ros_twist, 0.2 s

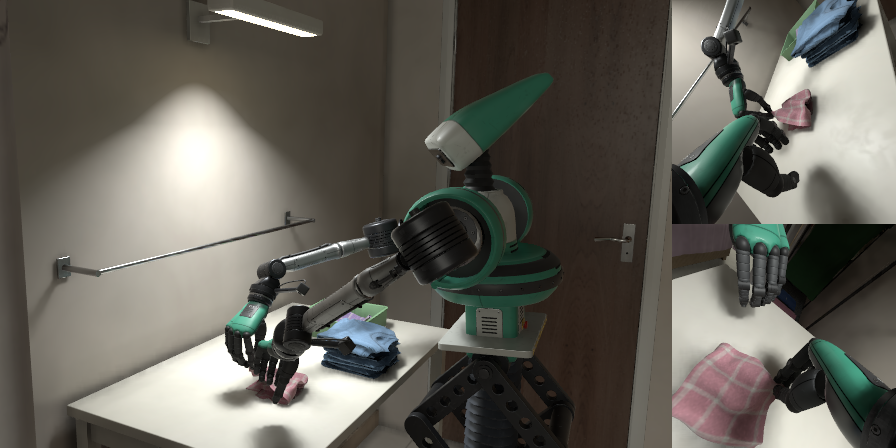R 481 221 887, 1 1 -100, 5 100 1, 0, tips 15 33 124, 21 46 124, 5 45 124, -13 47 122, -28 49 109. L 345 334 900, 30 -1 -95, -54 82 -18, 44, tips 15 -17 124, 21 -76 126, 4 -76 126, -13 -77 121, -27 -78 109. Base. Camera -242 1321 1414, 42 -90 -15, -91 -42 1

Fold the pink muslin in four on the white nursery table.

right_twist: {linear: {x: 0.002, y: -0.017, z: 0.040}, angular: {x: 0.00, y: 0.00, z: 0.00}}
right_gripper: {position: 0.000}
right_thumb: {thumb_x: 0.000, thumb_y: 0.000, thumb_z: 0.000}
right_index: {index_x: 0.000, index_y: 0.000, index_z: 0.000}
right_middle: {middle_x: 0.000, middle_y: 0.000, middle_z: 0.000}
right_ring: {ring_x: 0.000, ring_y: 0.000, ring_z: 0.000}
right_little: {little_x: 0.000, little_y: 0.000, little_z: 0.000}
left_twist: {linear: {x: 0.000, y: 0.000, z: 0.000}, angular: {x: 0.00, y: 0.00, z: 0.00}}
left_gripper: {position: 0.044}
left_thumb: {thumb_x: 0.000, thumb_y: 0.000, thumb_z: 0.000}
left_index: {index_x: 0.000, index_y: 0.000, index_z: 0.000}
left_middle: {middle_x: 0.000, middle_y: 0.000, middle_z: 0.000}
left_ring: {ring_x: 0.000, ring_y: 0.000, ring_z: 0.000}
left_little: {little_x: 0.000, little_y: 0.000, little_z: 0.000}
cmd_vel: {linear: {x: 0.000, y: 0.000}, angular: {z: 0.00}}
